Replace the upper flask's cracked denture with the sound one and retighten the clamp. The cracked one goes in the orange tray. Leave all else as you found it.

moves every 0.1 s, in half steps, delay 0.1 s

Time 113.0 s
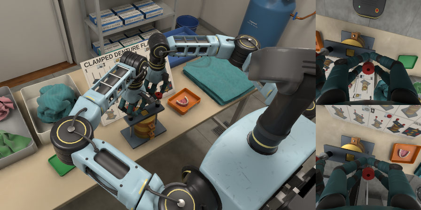C548 R511673420500600498569501572000t519490627i519505626m481520631r481479630e586622427 L489675399499600498433498426000t519509627i519495625m481480630r481520630e459621328

R501512499 L501512496
R501514499 L500512497
R501514499 L500514497
R501498499 L501498499
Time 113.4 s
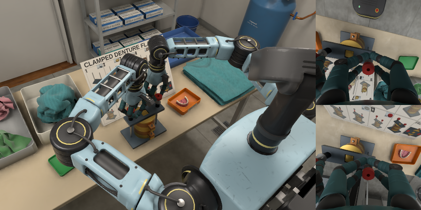C548 R511675420500600498569502572000t519490627i519505626m481520631r481479630e586623427 L489677399499600498433498426000t519509627i519495625m481480630r481520630e458622328

L499496499
hold
R503494497
hold
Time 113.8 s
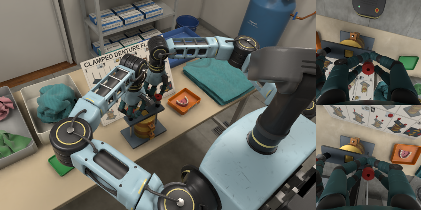C548 R511676420500600498569502572000t519490627i519505626m481520631r481479630e586623427 L489677399499600498433498426000t519509627i519495625m481480630r481520630e458622328

hold
hold
hold
hold
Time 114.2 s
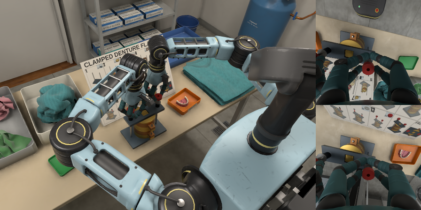C548 R511675420500600498569502572000t519490627i519505626m481520631r481479630e586623427 L489677399499600498433498426000t519509627i519495625m481480630r481520630e458622327

hold
hold
hold
hold
hold
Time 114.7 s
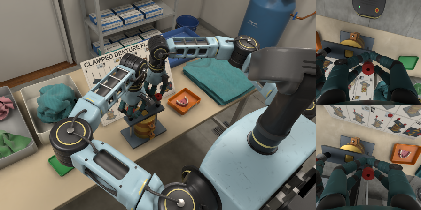C548 R511675420500600498569502572000t519490627i519505626m481520631r481479630e586623427 L489677399499600498433498426000t519509627i519495625m481480630r481520630e458622327

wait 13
L501500499
R503500497 L500500500
R503504497 L500502500
R501506496 L500506500
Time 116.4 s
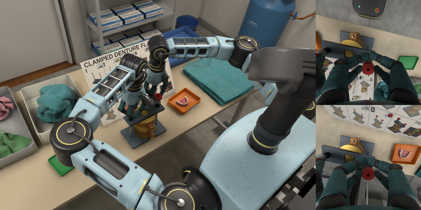C548 R511675420500600498569502572000t519490627i519505626m481520631r481479630e586623427 L489677399499600498433498426000t519509627i519495625m481480630r481520630e458622328

R500508497 L501508499
R500508497 L501510499
R501508499 L501508499
R501508499 L501508499
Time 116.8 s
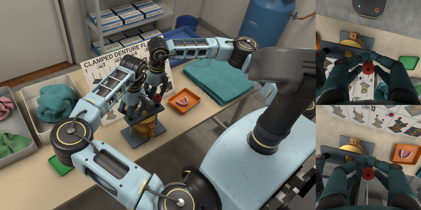C548 R511677420500600498569501572000t519490627i519505626m481520631r481479630e586624427 L489678399499600498433497426000t519509627i519495625m481480630r481520630e458623328

R501506499 L501506499
hold
hold
hold
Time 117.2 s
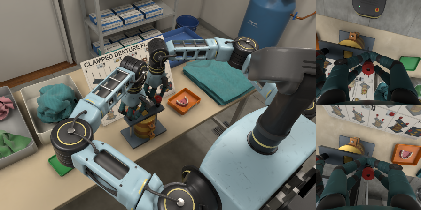C548 R511678420500600498569501572000t519490627i519505626m481520631r481479630e586624427 L489679399499600498433498426000t519509627i519495625m481480630r481520630e458623328

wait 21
R503500497500502500500 L501500496500502500500
R504502499500512500500 L500502494500512500500
R510502502500554500500 L494502491500554500500
R518502505500600500500 L487502490500600500500
R524498505500632500500 L482500490501632501500
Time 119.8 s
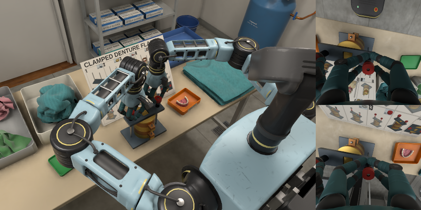C548 R511678420499600498576502565000t519490627i519505626m481520631r481479630e586624427 L488680399499600498426498433000t519509627i519495625m481480630r481520630e458623327

R527498499500646500500 L480498491501646501500
R528498495500652500500 L480498497501650501500
R530498491499652499500 L480498503500652500500
R527498485499652499500 L483500508500654500500
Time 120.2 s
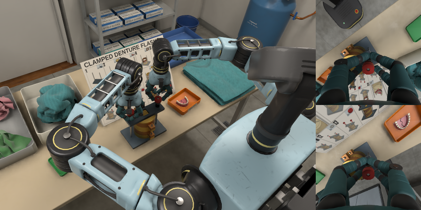C548 R511678421498600499599502490000t519490627i519505626m481520631r481479631e590624429 L486680398498600500400498507000t519509627i519495625m481480630r481520630e457625325

R524498479499652499500e517490503 L484500512501654501500
R517498475499652499500 L487500515501654501500
R512498472499652499500 L491498517501654501500
R508498470499652499500 L495498521501654501500
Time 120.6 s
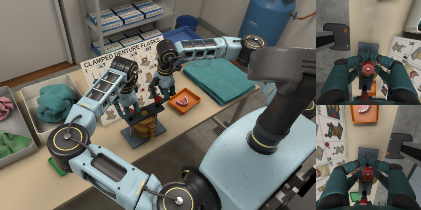C548 R513679422498600501554502416000t519490627i519505626m481519630r481478631e594623430 L483680399499600502443498582000t519509627i519495625m481480630r481520630e457626326

R503498469500652500500 L498498521501652501500
R496498470500654500500 L505498520501652501500
R492498474500652500500 L511498520501650501500e515498521
R489498477499640501500 L515498516501640501500e515494521
